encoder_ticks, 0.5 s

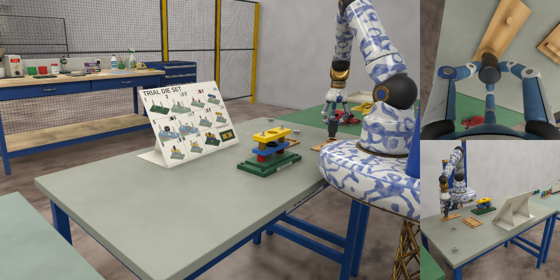R joints 23 34 -31 108 24 45 -67, 360 -326 106, 0 0 -100, 100 0 0, 34, tips 0 -26 146, 21 13 145, -21 13 145. Torso joints 591. Base. Camera -200 1027 442, 66 -69 -30, -72 -70 1
2307,2431,1694,3279,2317,2557,1288,34,0,-26,146,21,13,145,-21,13,145,591,0,0,2048

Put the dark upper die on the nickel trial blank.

2072,2262,1621,3394,2221,2592,1495,19,0,-11,140,6,2,137,-5,2,137,591,0,0,2048
